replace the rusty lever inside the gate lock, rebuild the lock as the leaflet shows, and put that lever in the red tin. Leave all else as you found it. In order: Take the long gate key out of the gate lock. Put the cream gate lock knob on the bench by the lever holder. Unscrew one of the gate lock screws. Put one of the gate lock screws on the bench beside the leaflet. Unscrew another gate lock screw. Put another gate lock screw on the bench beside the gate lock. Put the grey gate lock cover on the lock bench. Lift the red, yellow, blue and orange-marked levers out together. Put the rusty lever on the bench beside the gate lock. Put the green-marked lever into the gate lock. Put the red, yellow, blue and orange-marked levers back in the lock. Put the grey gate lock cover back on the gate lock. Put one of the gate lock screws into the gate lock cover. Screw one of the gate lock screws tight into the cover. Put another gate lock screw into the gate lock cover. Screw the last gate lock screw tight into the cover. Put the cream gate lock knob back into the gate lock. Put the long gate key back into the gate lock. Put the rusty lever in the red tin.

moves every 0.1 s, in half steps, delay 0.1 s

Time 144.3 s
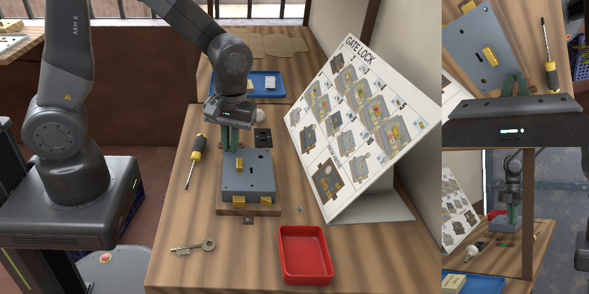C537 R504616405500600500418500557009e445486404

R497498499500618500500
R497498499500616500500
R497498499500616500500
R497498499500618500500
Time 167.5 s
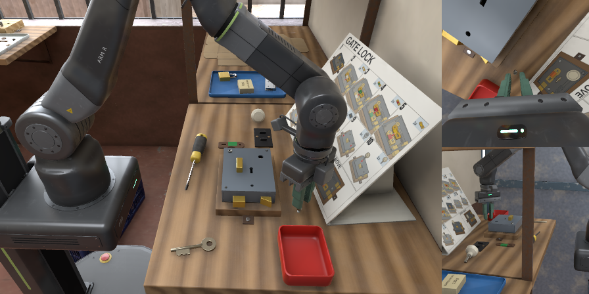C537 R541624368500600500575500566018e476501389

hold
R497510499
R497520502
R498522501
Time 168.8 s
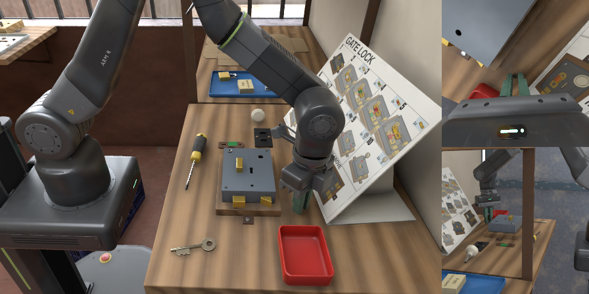C537 R541629368500600500575500566010e479503389

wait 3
R498492501
R497484502500496500500
R492464502500476500500
R486448504500450500500
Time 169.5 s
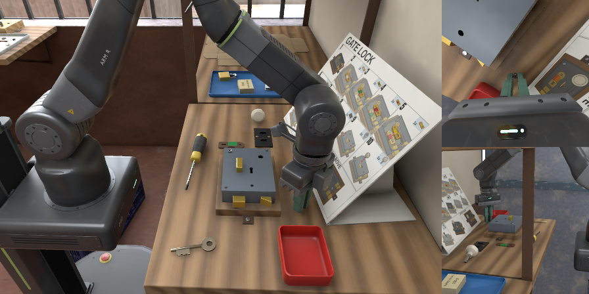C537 R540626369500600500572500569010e477501389

R480448505500426500500
R477458505500410500500
R477468505500402500500
R475476508500400500500
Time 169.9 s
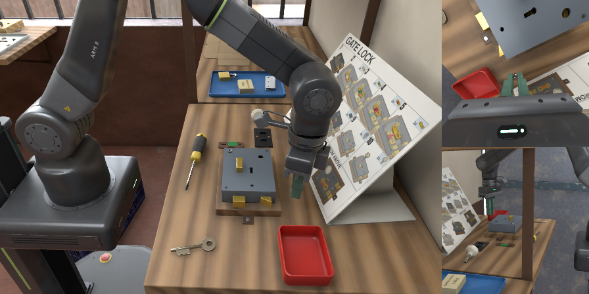C537 R536616370500600500521500598010e468496390

R475482508500400500500
R475482506500400500500
R475486506500400500500
R476486507500400500500
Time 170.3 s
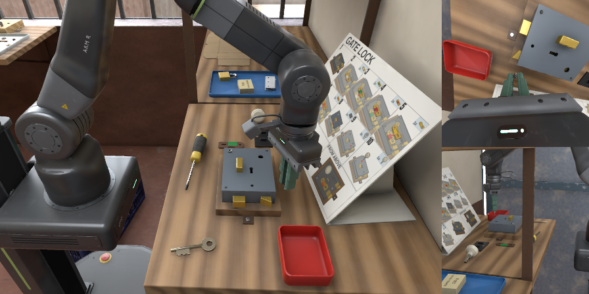C537 R531612371500600500447500585010e463493391

R474490507500400500500
R474490507499402498500
R474492507499402498500
R475494506500400500500
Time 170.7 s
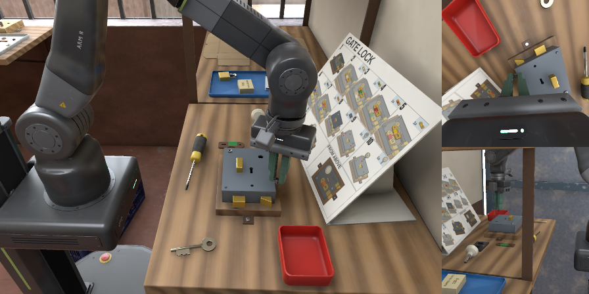C537 R526610373501600500403501525010e458490392

R474496504500400500500
R475498506500400500500
R474500507500400500500
R474502507500400500500
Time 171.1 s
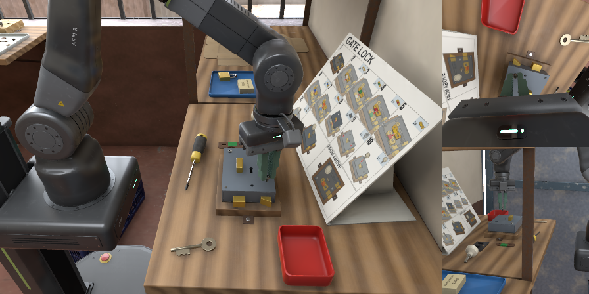C537 R521609374500600500413500451010e454488392

R475506506500404500500
R477510505500412500500
R482516504500434500500
R488516503500456500500
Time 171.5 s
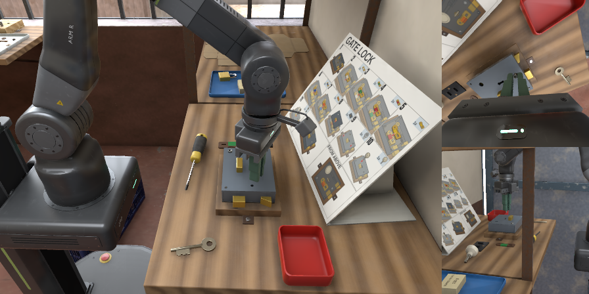C537 R516611375500600500464500407010e452488392

R494512501500478500500
hold
hold
R497498499
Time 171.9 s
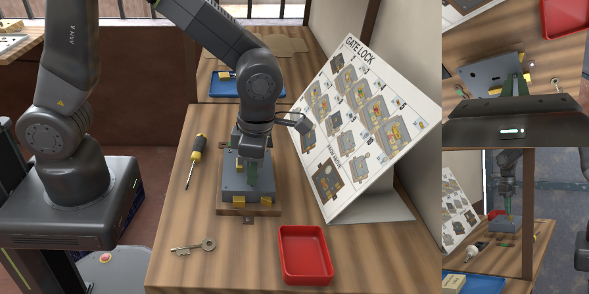C537 R515614375500600500478500403010e453488392

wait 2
R500502500
R500506500
R498506501
R498504501
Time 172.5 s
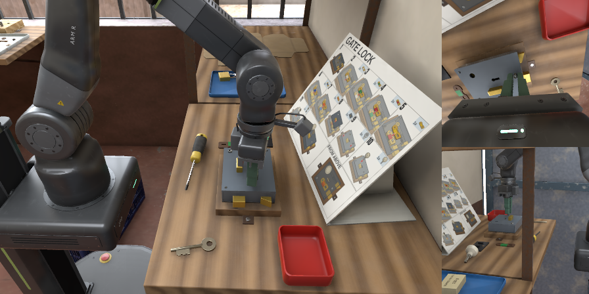C537 R515614375500600500477500403010e454488392

hold
hold
R497502499
R497498499
hold
R498498501
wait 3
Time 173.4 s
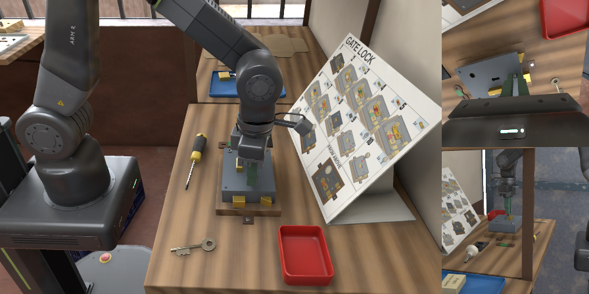C537 R515614375500600500477500403010e454488392

R498502501
hold
R497504499
R497504499
R500504500
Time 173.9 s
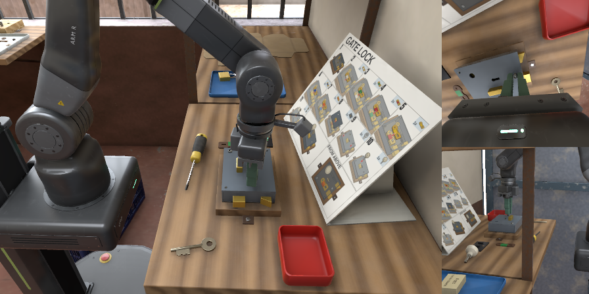C537 R515615375500600500477500403010e454488392

R500502500
R498502501
R498504501
R497504499
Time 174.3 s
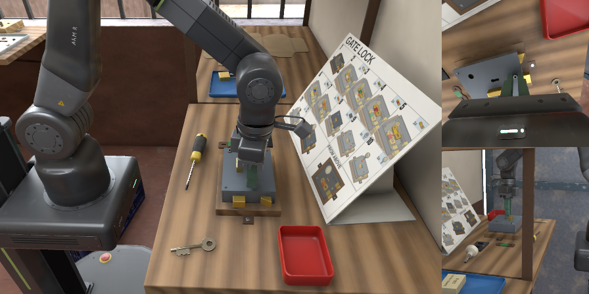C537 R515616375500600500477500403010e455489392

R500504500
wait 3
R498502501
R500502500
R502504499
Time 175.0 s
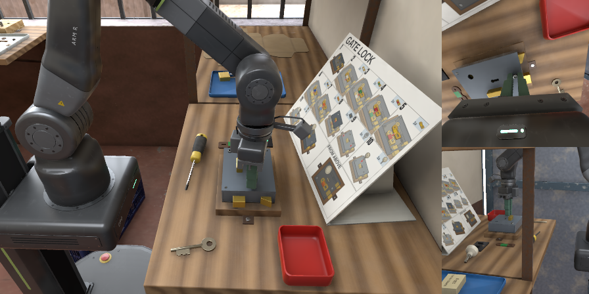C537 R515616375500600500477500403010e455489392

hold
R499502498
hold
R499504498499498498500
R497504499
R496502500
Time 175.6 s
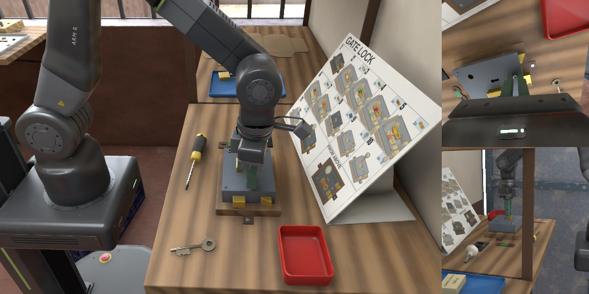C537 R515616375501600500478500402010e455489392

R497502502
R498504501
R498504504
hold
R502504503
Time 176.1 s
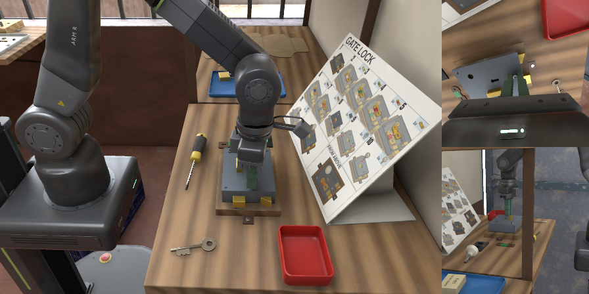C537 R515616375501600500478500402010e455489393

hold
hold
R504502502
R504502500
hold
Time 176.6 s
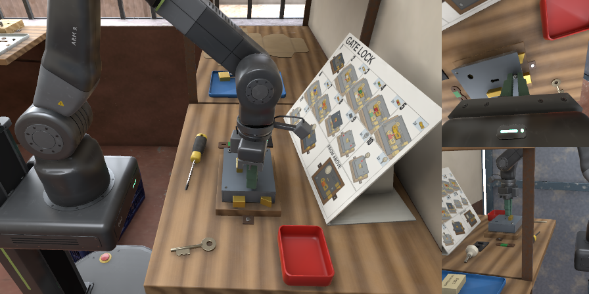C537 R515616375500600500478500402010e455489393

R506504499
R505504497
R502502496
hold
R499502498
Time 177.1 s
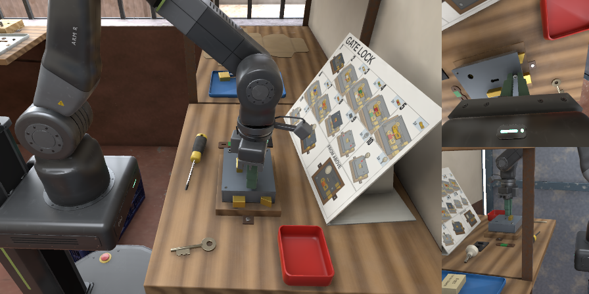C537 R515616375500600500478500402010e455489392

R499504498499502498500
R497504499
R496502500
hold
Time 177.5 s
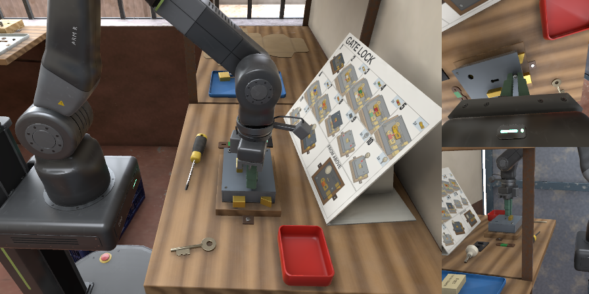C537 R515616375501600500477500403010e455489392

R496504500
R494504501
R493504500
R491504501
R490504504
